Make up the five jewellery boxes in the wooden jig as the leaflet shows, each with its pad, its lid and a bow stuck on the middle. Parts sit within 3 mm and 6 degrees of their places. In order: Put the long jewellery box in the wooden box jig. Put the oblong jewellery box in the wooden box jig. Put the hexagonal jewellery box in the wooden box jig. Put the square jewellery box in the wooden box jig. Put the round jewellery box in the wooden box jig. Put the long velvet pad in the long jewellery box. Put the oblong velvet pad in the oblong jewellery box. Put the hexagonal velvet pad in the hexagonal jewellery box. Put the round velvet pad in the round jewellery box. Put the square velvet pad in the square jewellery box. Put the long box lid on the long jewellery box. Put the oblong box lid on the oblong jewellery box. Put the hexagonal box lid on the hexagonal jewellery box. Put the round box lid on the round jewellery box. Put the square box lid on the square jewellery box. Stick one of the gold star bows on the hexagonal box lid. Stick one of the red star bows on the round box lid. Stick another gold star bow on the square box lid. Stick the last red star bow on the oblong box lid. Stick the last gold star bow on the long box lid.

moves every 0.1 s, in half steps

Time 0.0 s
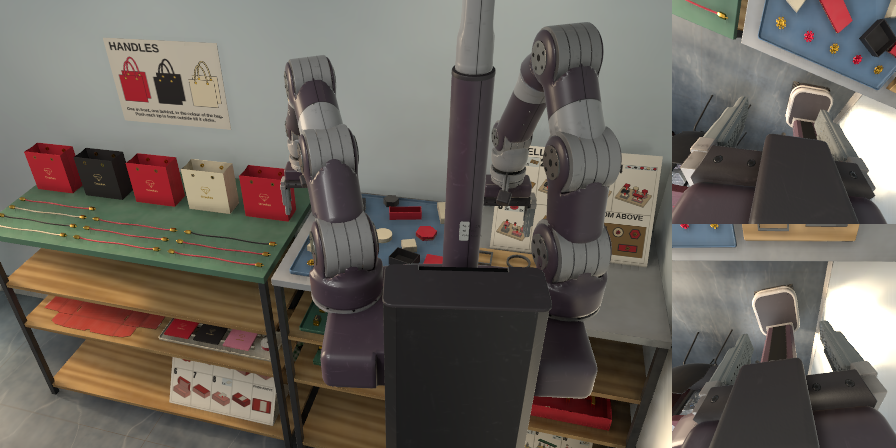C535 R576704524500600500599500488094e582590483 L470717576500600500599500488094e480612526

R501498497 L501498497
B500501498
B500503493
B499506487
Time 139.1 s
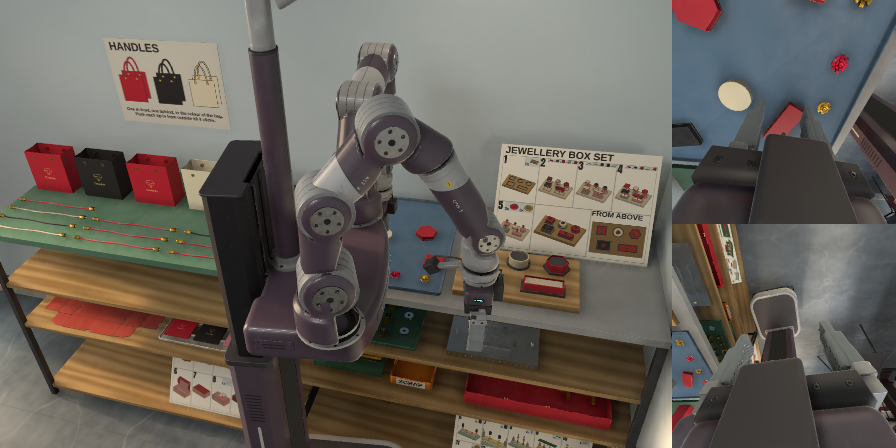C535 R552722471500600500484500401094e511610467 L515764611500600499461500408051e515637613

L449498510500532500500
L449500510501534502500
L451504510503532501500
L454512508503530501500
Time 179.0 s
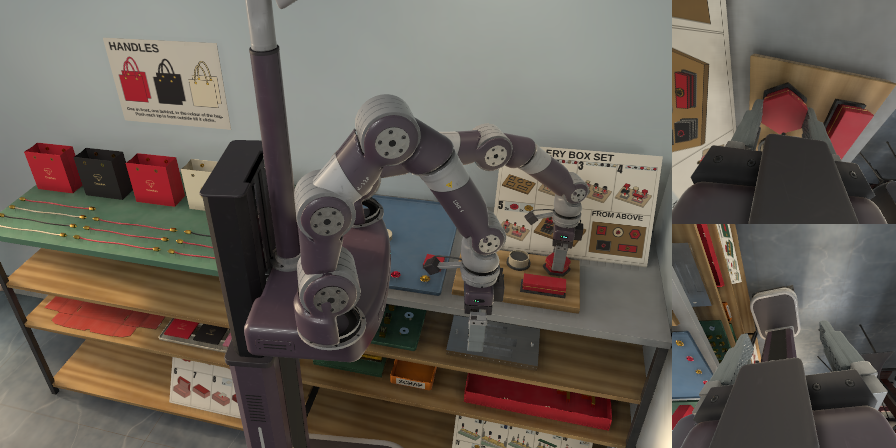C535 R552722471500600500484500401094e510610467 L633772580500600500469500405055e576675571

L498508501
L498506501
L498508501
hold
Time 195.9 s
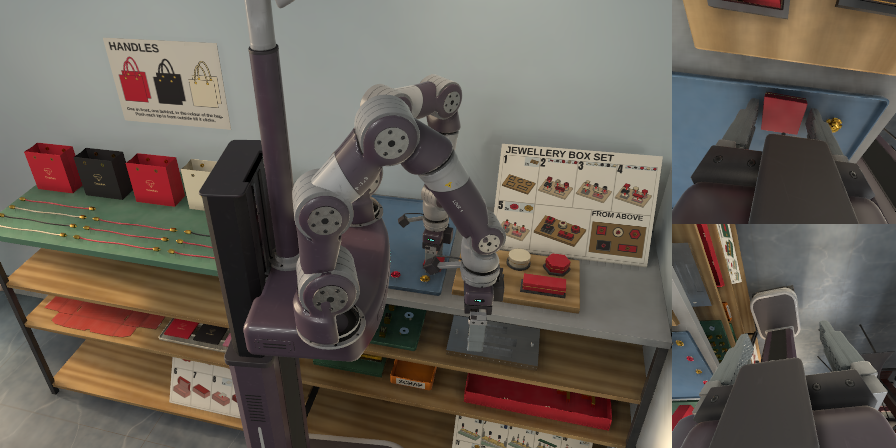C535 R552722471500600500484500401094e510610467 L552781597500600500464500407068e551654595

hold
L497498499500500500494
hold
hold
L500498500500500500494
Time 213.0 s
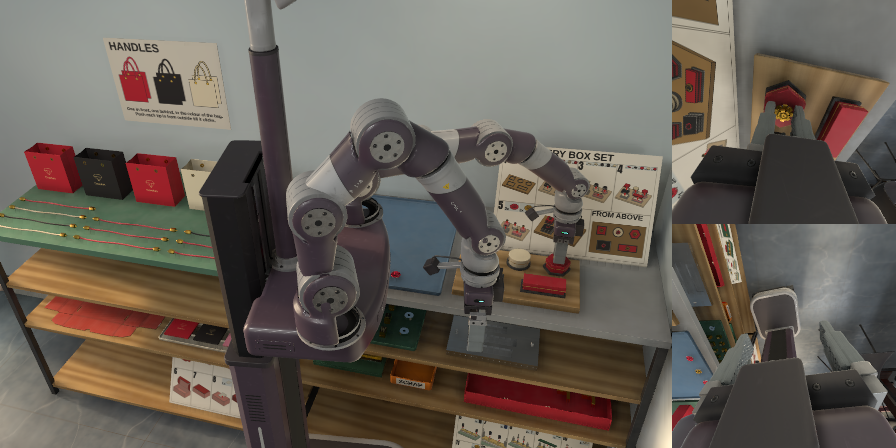C535 R552722471500600500484500401094e509611467 L633769581500600500470500405037e576673571

L497496499
hold
L496490499
L496482499
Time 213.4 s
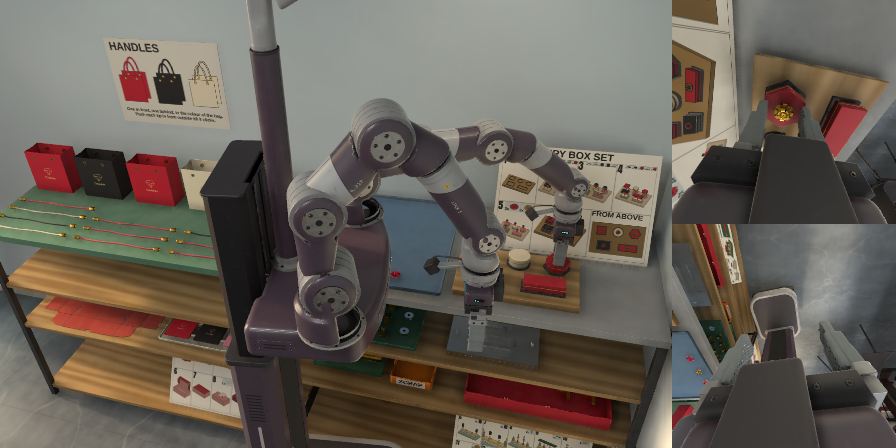C535 R552722471500600500484500401094e508611467 L633768581500600500470500405044e576672571

L489474499
L477470499
L452476501
L429488502
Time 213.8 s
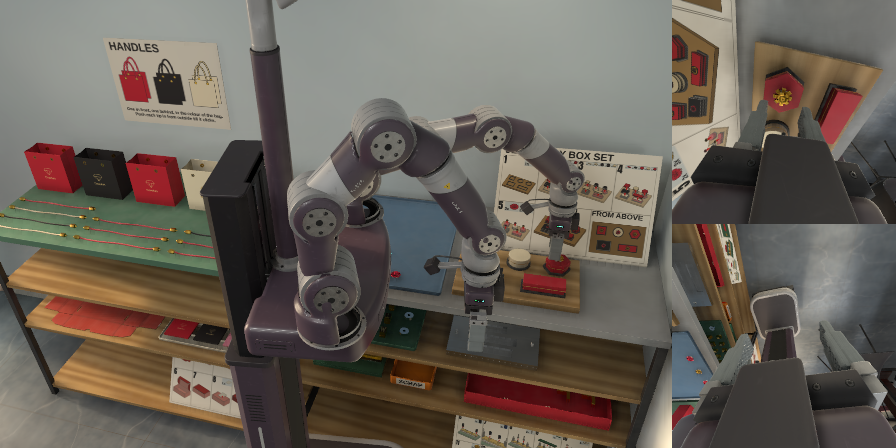C535 R552722471500600500484500401094e508611467 L630763581501600500470500405044e574662571

L413494503
L402496502
L400498503
L401498505
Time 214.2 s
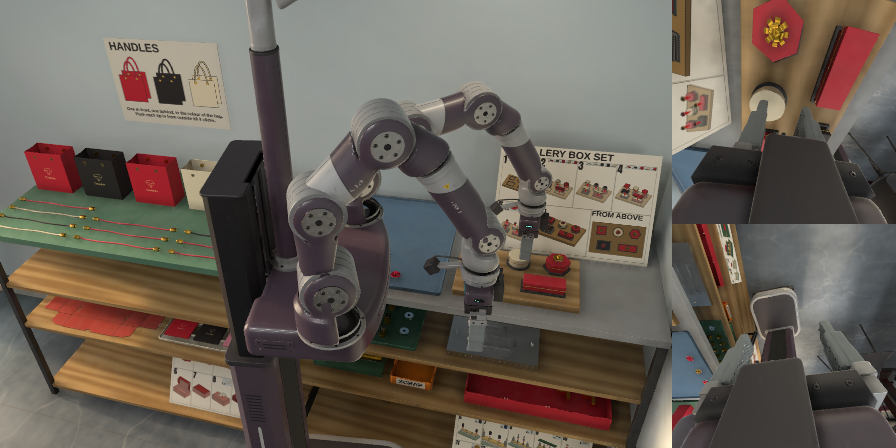C535 R552722471500600500484500401094e509611467 L608763581501600500470500405044e567649573

L401496507
L399494505
L399496505
L401496505
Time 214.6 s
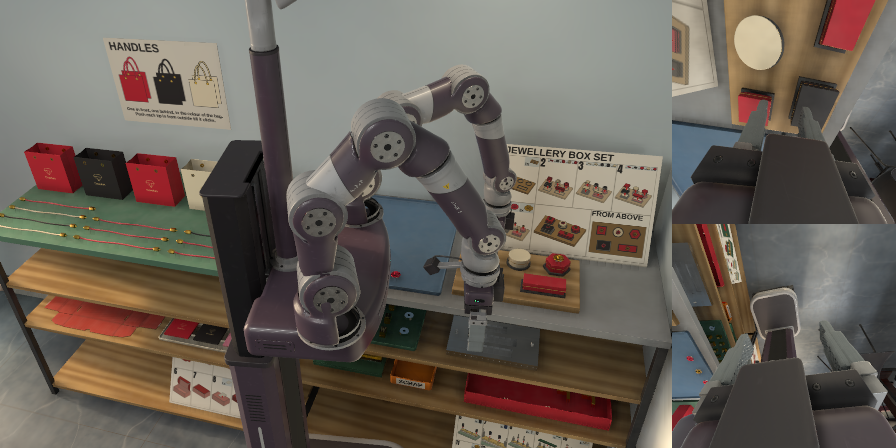C535 R552722471500600500484500401094e509611467 L586762583501600500470500405044e560640575

L403496504
L403496504
L403498504
L403498504
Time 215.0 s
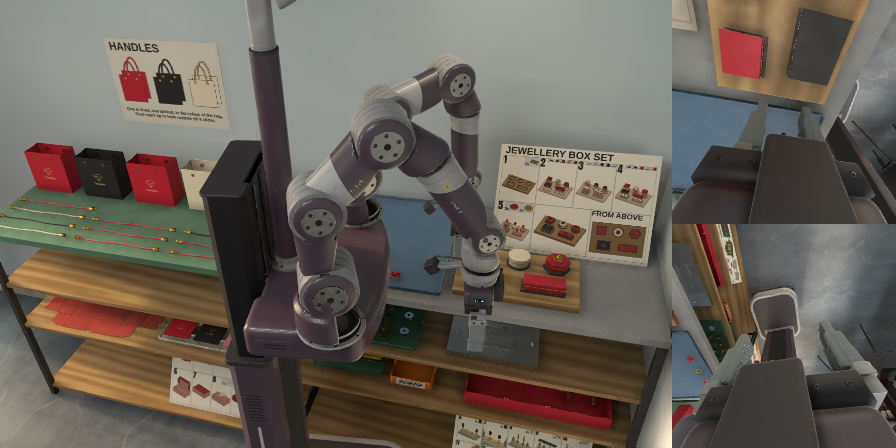C535 R552722471500600500484500401094e509611467 L565762584501600500470500405044e553636579

L401500505
L399502505
L397500508
L397500508
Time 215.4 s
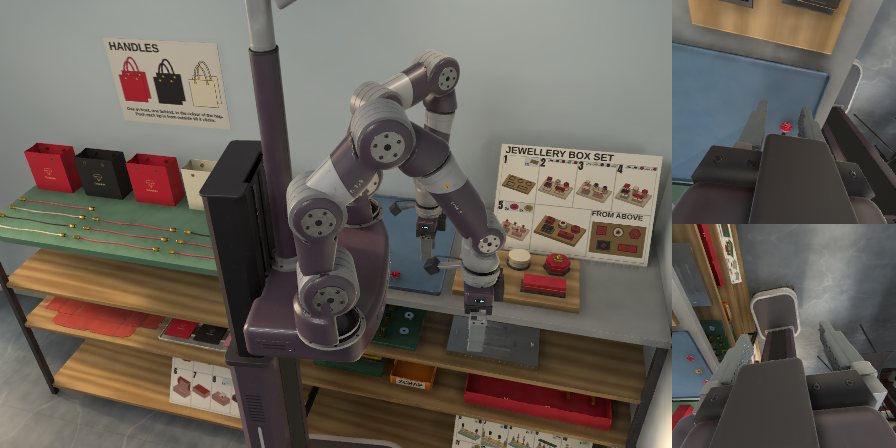C535 R552722471500600500484500401094e509611467 L546762585501600500470500405044e545635587

L401508507
L409522506
L441546504
L475564502
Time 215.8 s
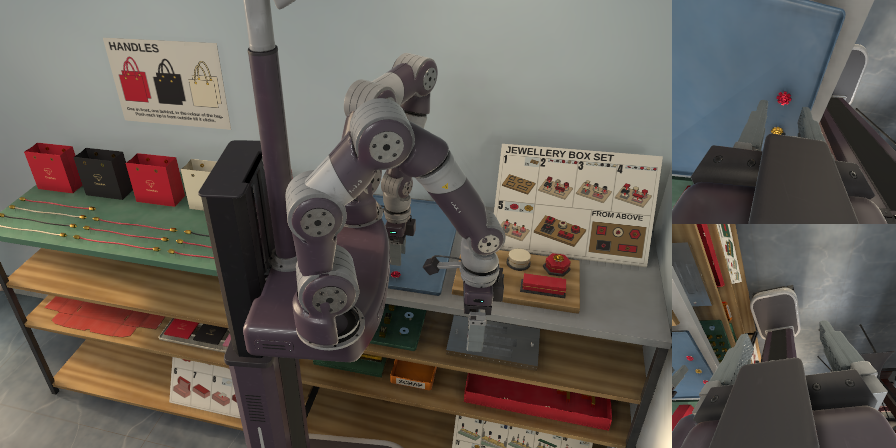C535 R552722471500600500484500401094e509611467 L525767587501600499470500405044e537643600

L493562498
L499550498
L499534498
L497518499
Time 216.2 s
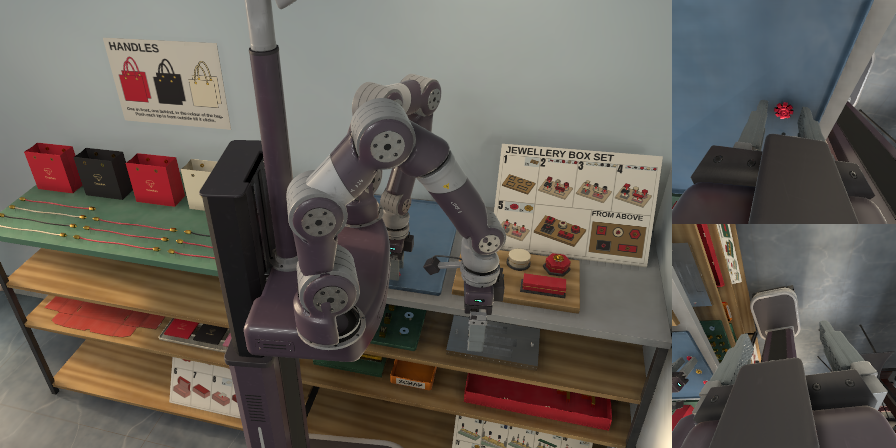C535 R552722471500600500484500401094e509611467 L525779586500600500470500405044e540656604

L500506500
hold
hold
hold
L497498499500502500497
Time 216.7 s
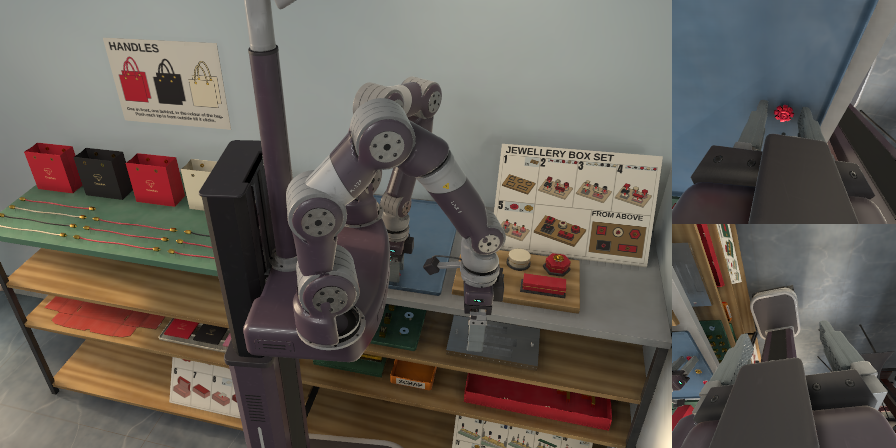C535 R552722471500600500484500401094e509611467 L525780587500600500470500405044e541657604

hold
L499500498500500500497
hold
L499498498500500500497
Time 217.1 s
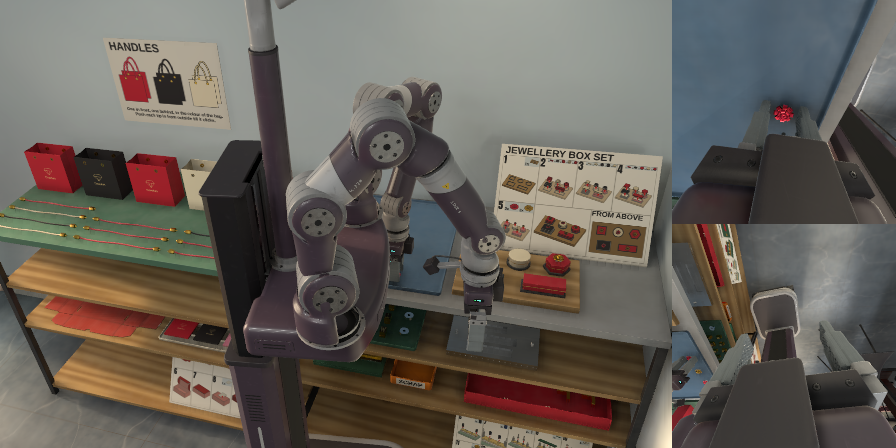C535 R552722471500600500484500401094e509611467 L525780586500600500469500405038e541657604

hold
L498498501500500500497
hold
L497498499500500500497
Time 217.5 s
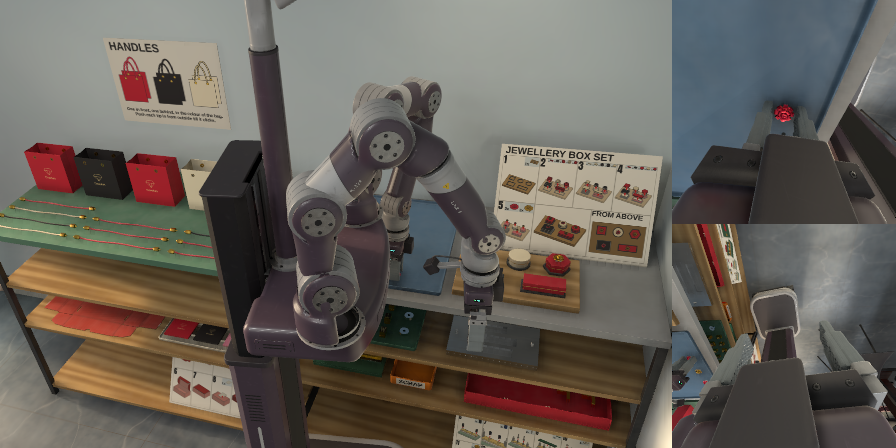C535 R552722471500600500484500401094e509611467 L525780587500600500469500405032e540657604

hold
L499498498502500499497
hold
L500500500500500500497
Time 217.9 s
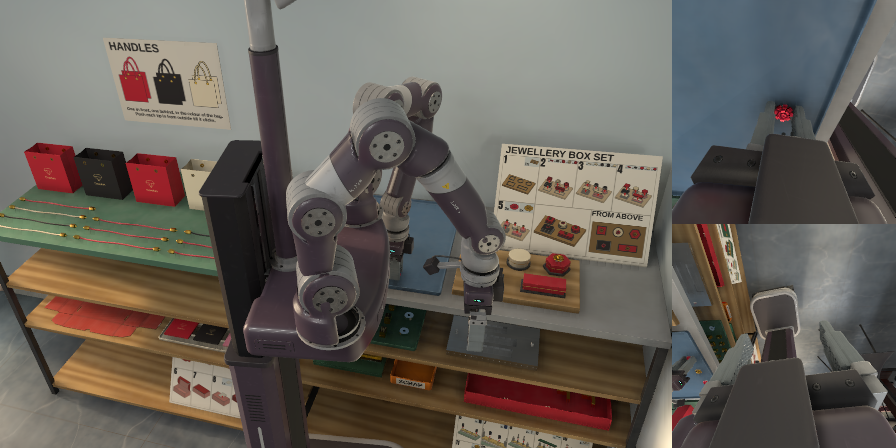C535 R552722471500600500484500401094e509611467 L525780586500600500469500405026e541657604

hold
L500500500500500500497
hold
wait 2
L500492500
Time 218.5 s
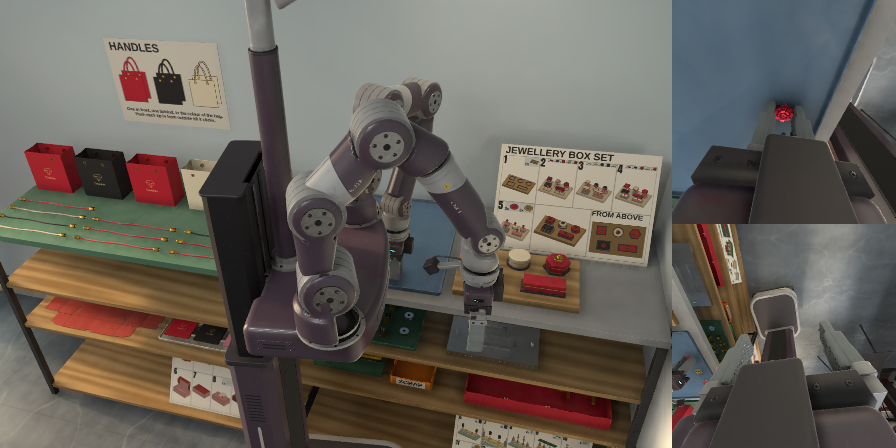C535 R552722471500600500484500401094e509611467 L525780586500600500469500405025e541657604

L500484500
L497470499
L497458499
L499442498
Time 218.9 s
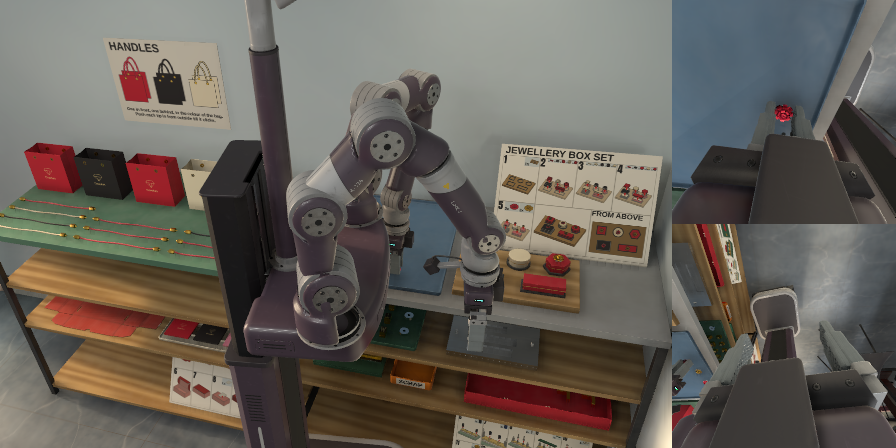C535 R552722471500600500484500401094e509611467 L525774587500600500469500405025e539650602

L508434499
L538446500
L569466499
L587482497
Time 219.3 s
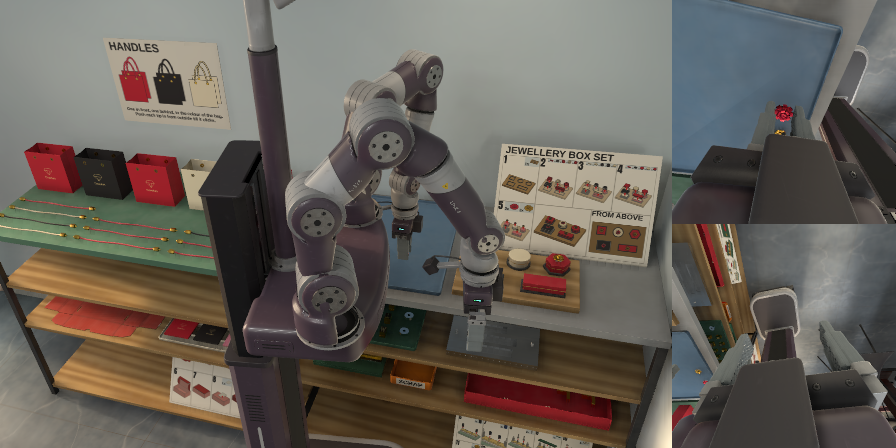C535 R552722471500600500484500401094e509611467 L533763587500600501469500405025e540636593

L594494497
L597500500
L597502502
L595500501
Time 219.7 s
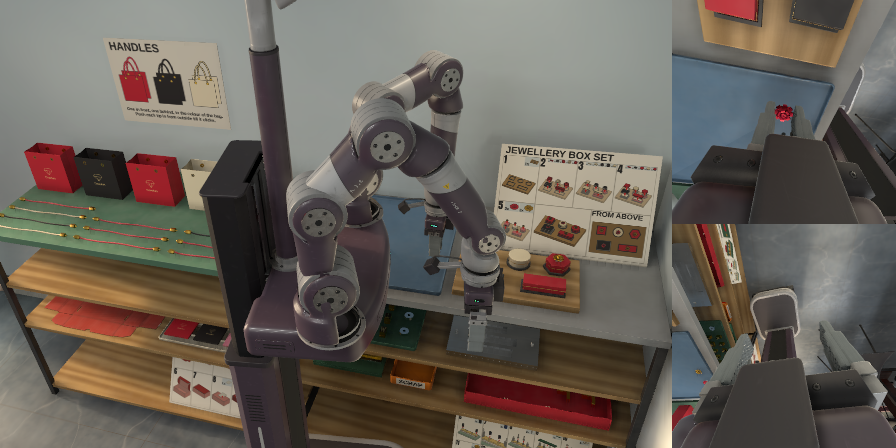C535 R552722471500600500484500401094e509611467 L554762587499600500469500405025e549635584

L593496502
L595494501
L595496501
L594496499
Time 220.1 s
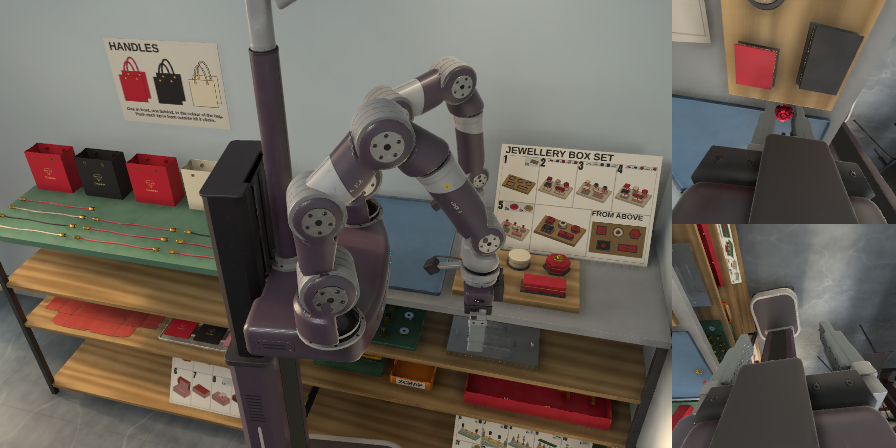C535 R552722471500600500484500401094e509611467 L575762588499600500469500405025e556638580

L594496499
L592496500
L590498500
L586502500
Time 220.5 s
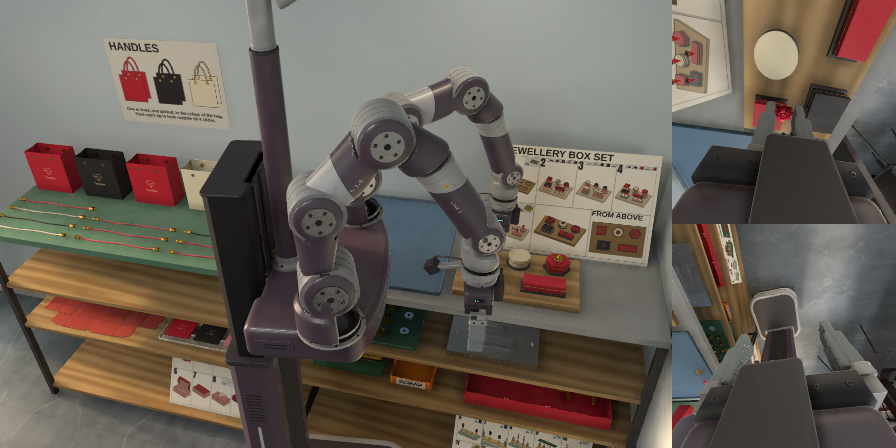C535 R552722471500600500484500401094e509611467 L596762588499600500469500405025e563644577

L576506501
L557514501
L536520501
L516520499
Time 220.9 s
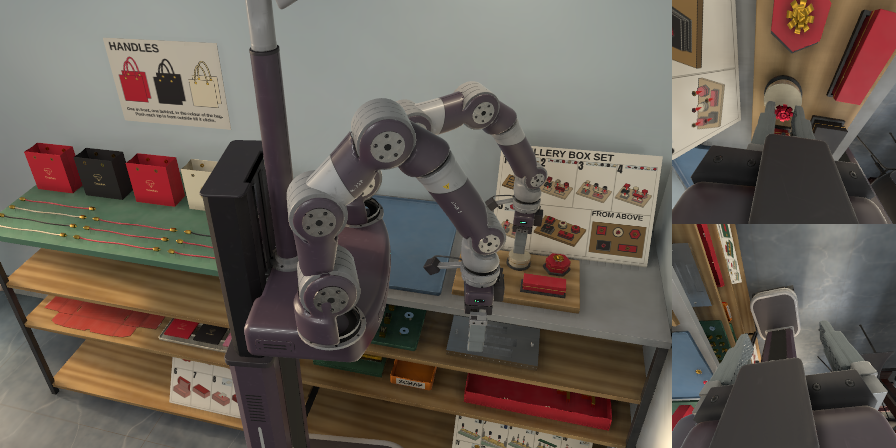C535 R552722471500600500484500401094e508611467 L609765588499600500469500405025e568653577

L504514499
L497506499
L496502499
hold
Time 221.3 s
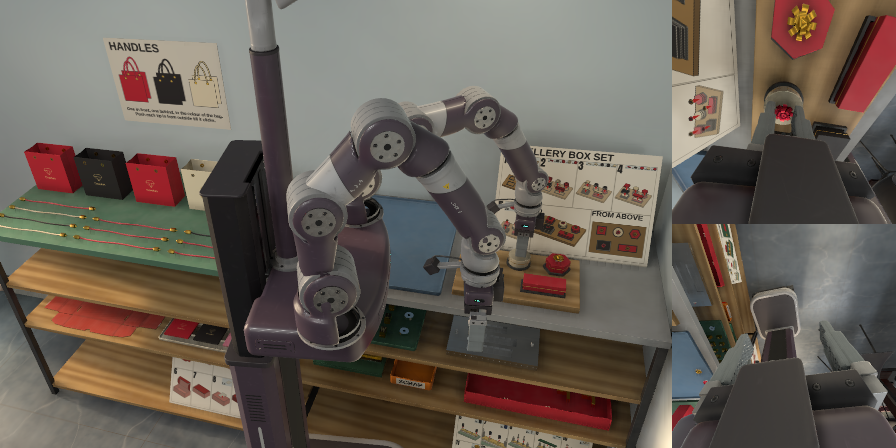C535 R552722471500600500484500401094e508611467 L610767588500600500469500405025e569655577

hold
L497500499
L496502499
L496504501
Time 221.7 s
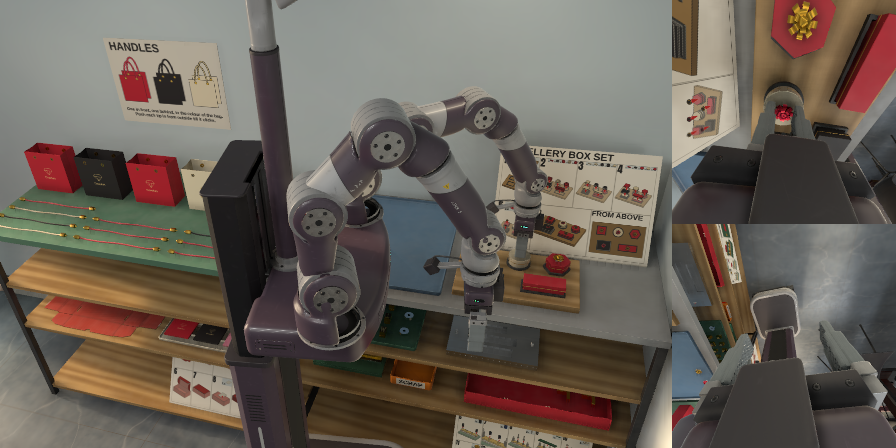C535 R552722471500600500484500401094e509611467 L609768588500600500469500405025e569655577

L496504501
L497502499
L499502498
L499506498
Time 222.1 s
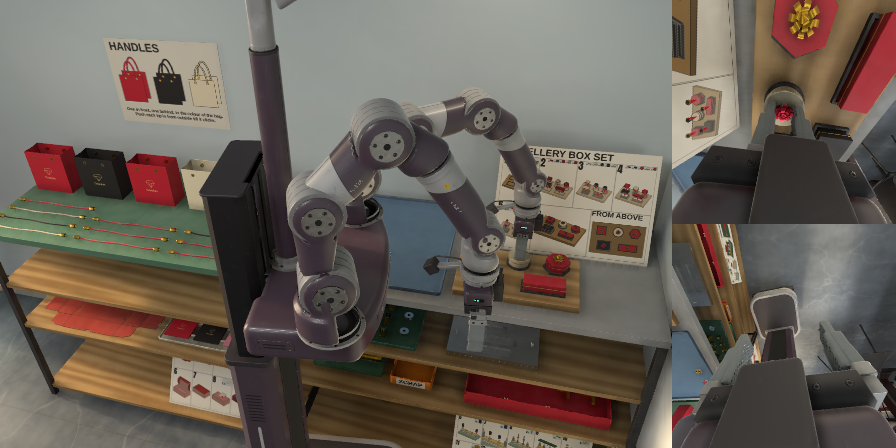C535 R552722471500600500484500401094e509611467 L609768588500600500469500405025e569656577

L499508498
hold
hold
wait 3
L497502499
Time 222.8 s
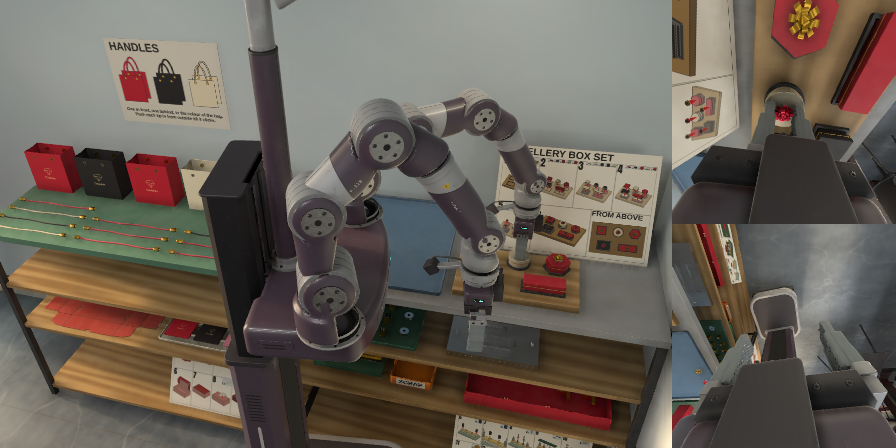C535 R552722471500600500484500401094e509611467 L609769588500600500469500405025e569656577

L497500499
L497498499
L497496499
L497494499
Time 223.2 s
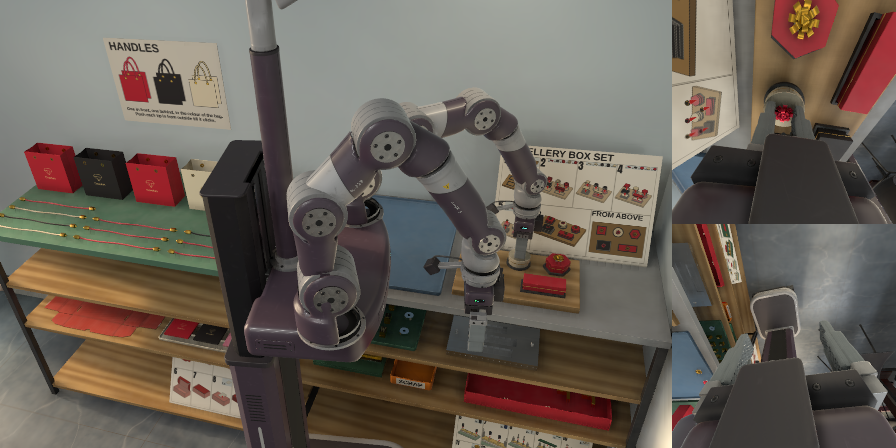C535 R552722471500600500484500401094e509611467 L609769588500600500469500405025e569656577

hold
hold
hold
L499500498
L499504498
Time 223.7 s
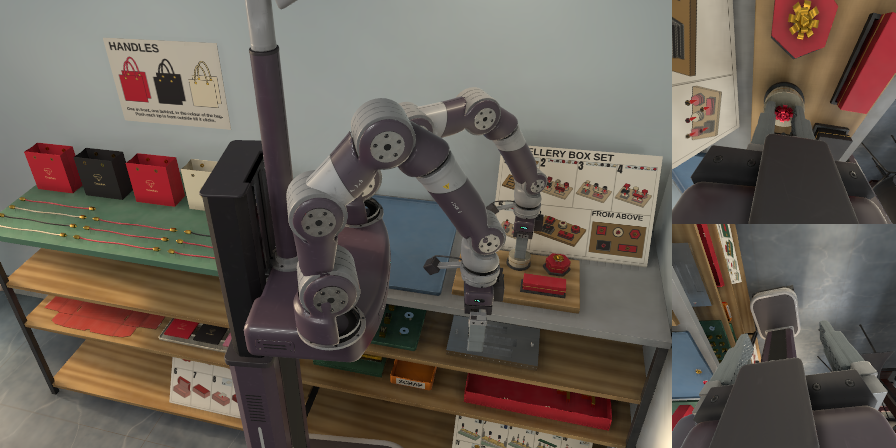C535 R552722471500600500484500401094e508611467 L609769588500600500469500405025e569655577

L497506499
L497506499
hold
hold
L496502499500500500519
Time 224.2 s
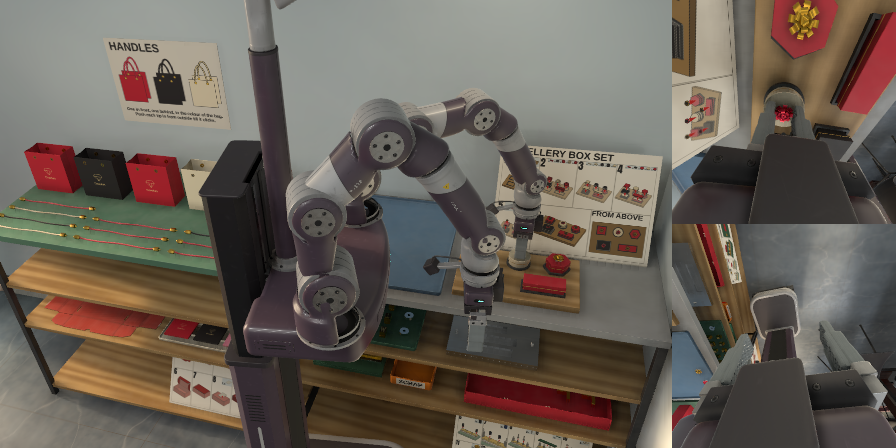C535 R552722471500600500484500401094e509611467 L609769588500600500469500405025e569656577

L496498499
hold
L497492499
L497490499
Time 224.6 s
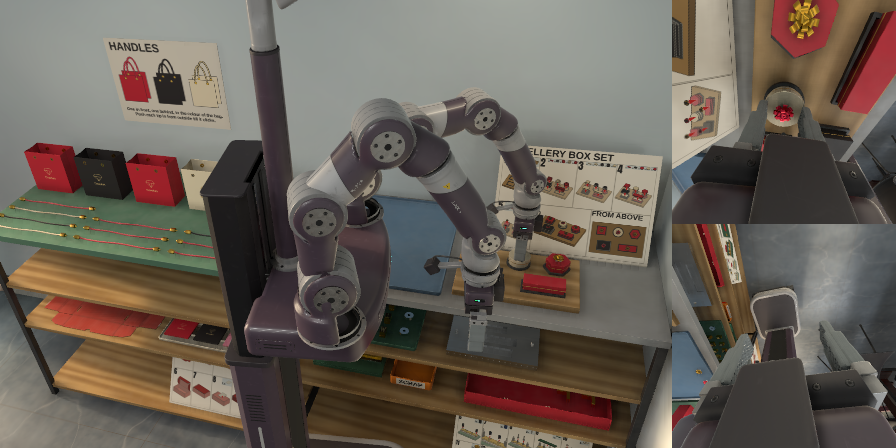C535 R552722471500600500484500401094e508611467 L609769588500600500469500405044e569655577

L496484499
L490476501
L480470502
L454476502
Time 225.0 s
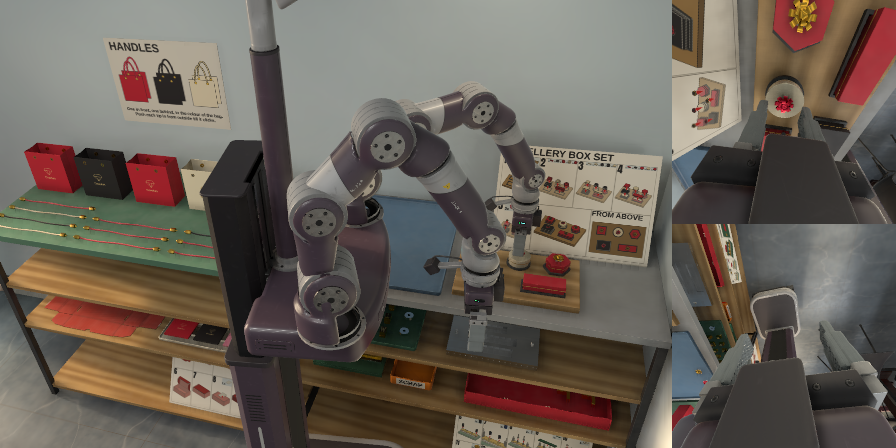C535 R552722471500600500484500401094e509611467 L607764589500600500469500405044e567651577

L431486501
L415494502
L406500503
L405502499
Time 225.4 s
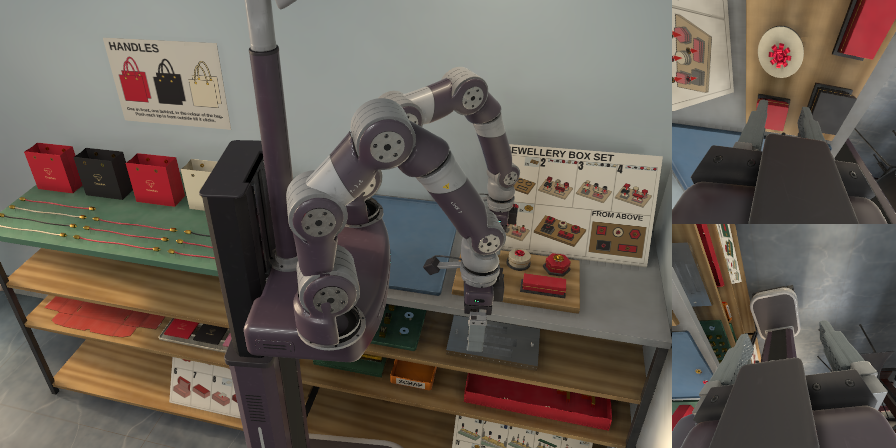C535 R552722471500600500484500401094e509611467 L590763589501600500469500405044e560643579

L405500499
L404498502
L404498502
L404498502
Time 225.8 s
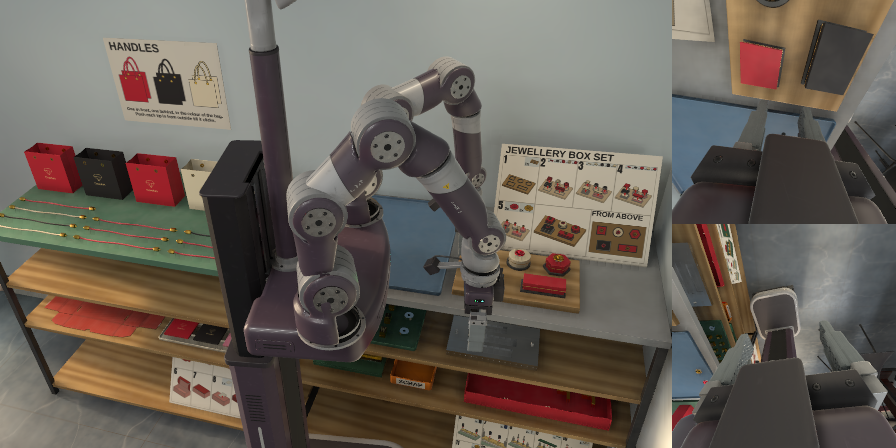C535 R552722471500600500484500401094e509611467 L569763590501600500469500405044e553638582

L402498502
L404500504
L407498505
L408496507
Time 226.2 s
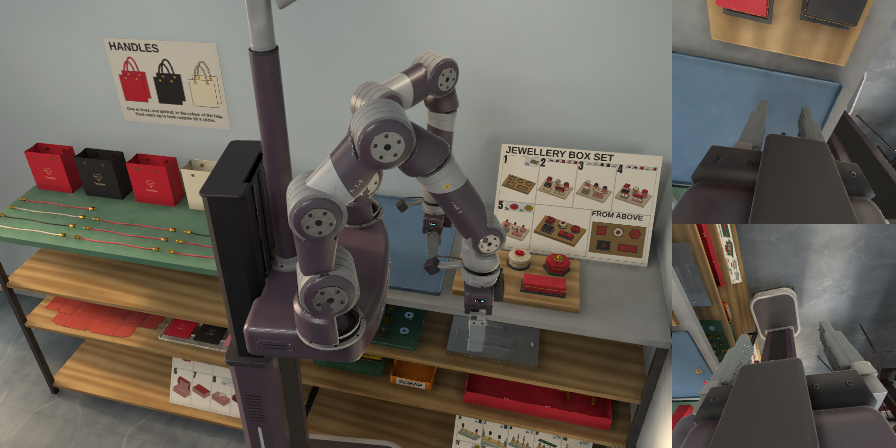C535 R552722471500600500484500401094e509611467 L548763590501600500469500405044e545636588

L405496505
L405496505
L405496505
L405498505
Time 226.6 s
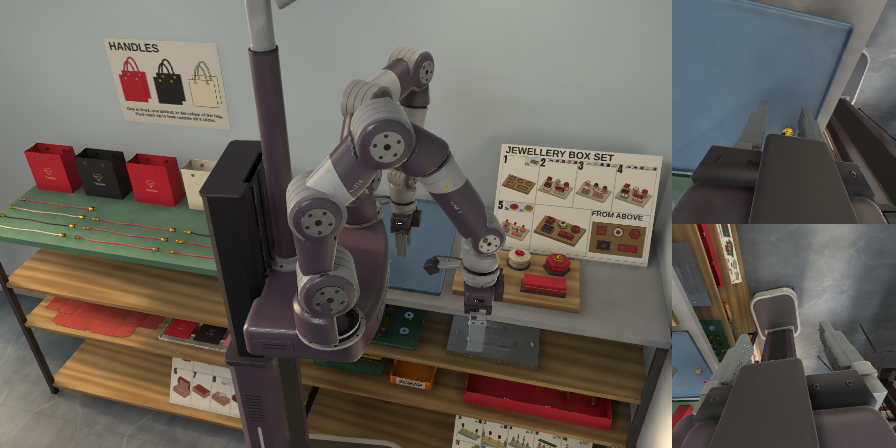C535 R552722471500600500484500401094e509611467 L528762592501600500469500405044e532636598

L407500505
L409510504
L415526504
Re500502500 L443548499e445566564
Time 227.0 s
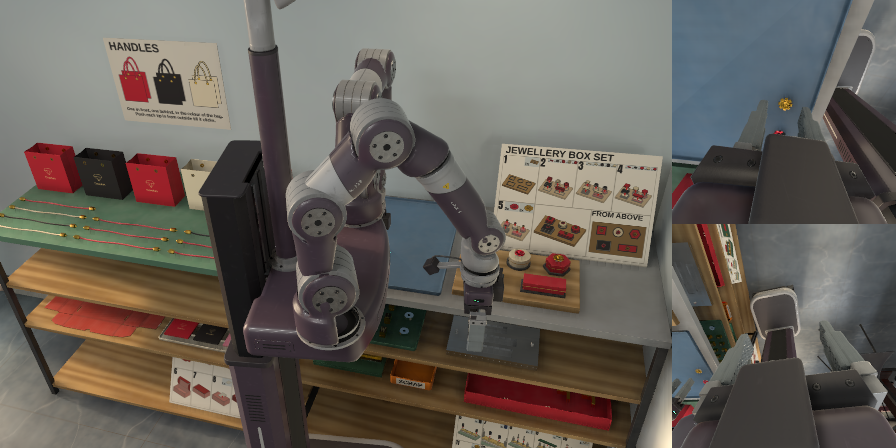C535 R552722471500600500484500401094e509611467 L508765593501600500469500405044e512640610

L476562497e486582555
Re503500501 L495560497
L499548498
L499532498
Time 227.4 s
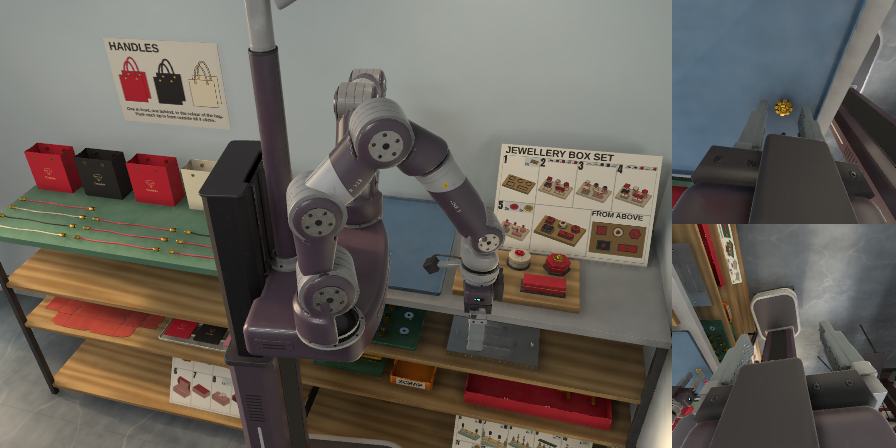C535 R552722471500600500484500401094e509611467 L505776592500600500469500405044e510656619

L499518498
L499506498
hold
hold
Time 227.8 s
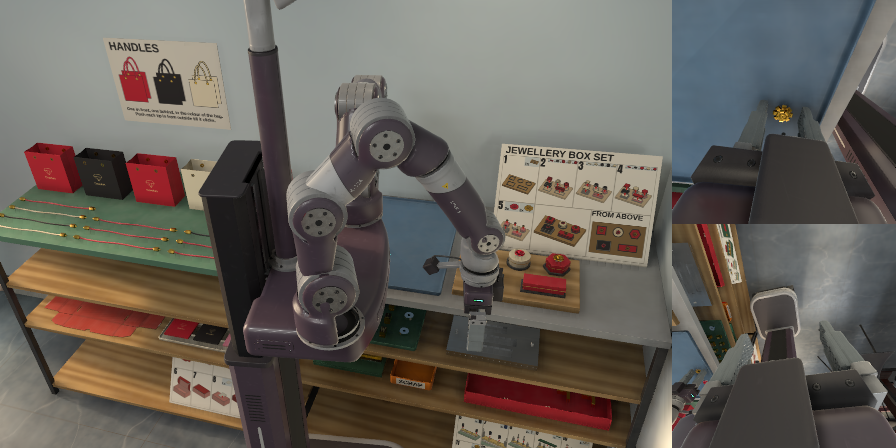C535 R552722471500600500484500401094e509611467 L505780592500600500469500405044e511659620

L500498500500500500497
hold
L499498498500500500497
hold
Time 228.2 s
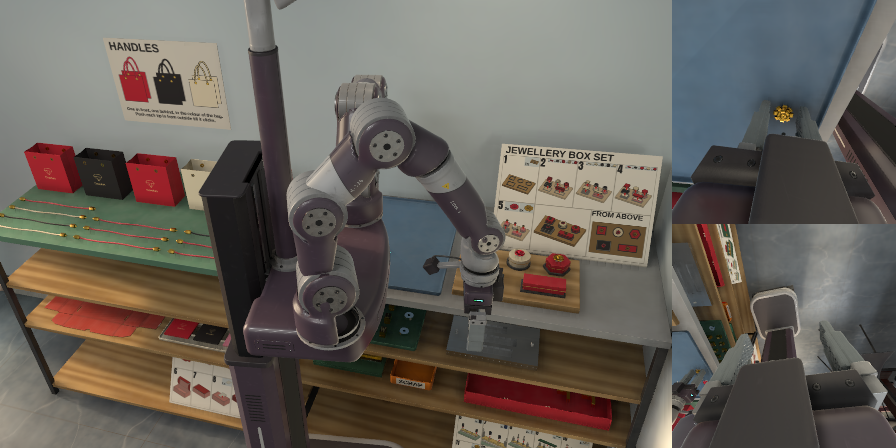C535 R552722471500600500484500401094e509611467 L505780592500600500469500405039e511659620

L499498498500500500497
hold
L499500498500500500497
hold
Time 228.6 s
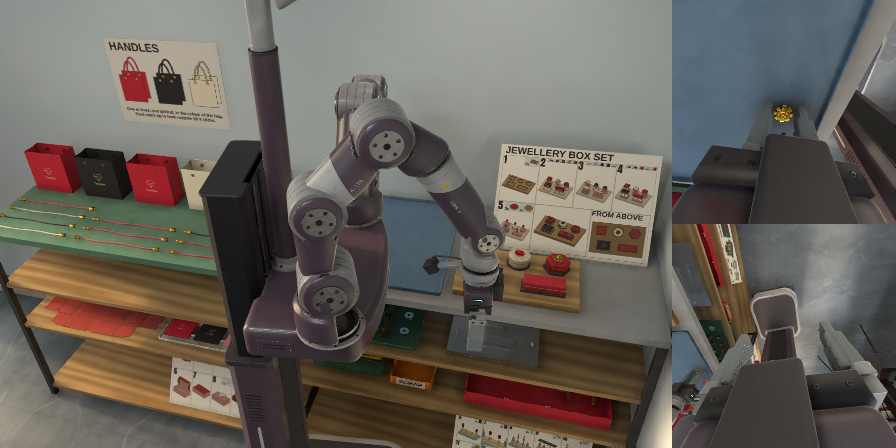C535 R552722471500600500484500401094e509611467 L505780592500600500469500405033e511659620

L499498498500500500497
hold
L499498498500500500497
hold
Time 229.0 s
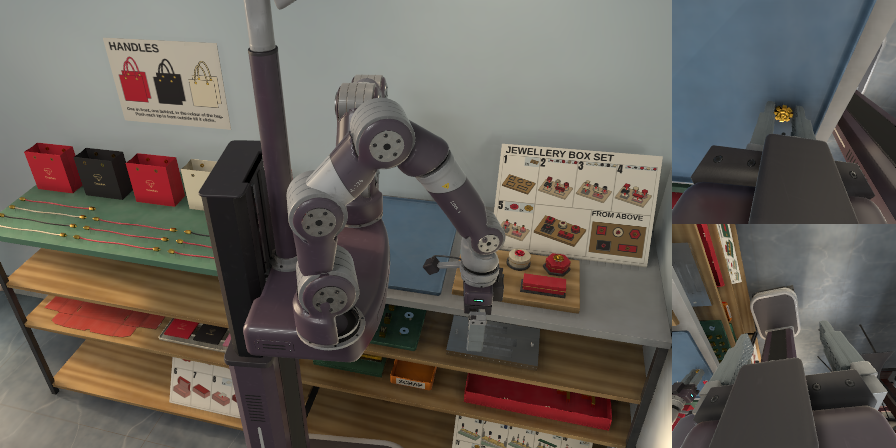C535 R552722471500600500484500401094e509611467 L505780592500600500469500405027e511659620

L499498498500500500497
hold
hold
L499500498502500499497
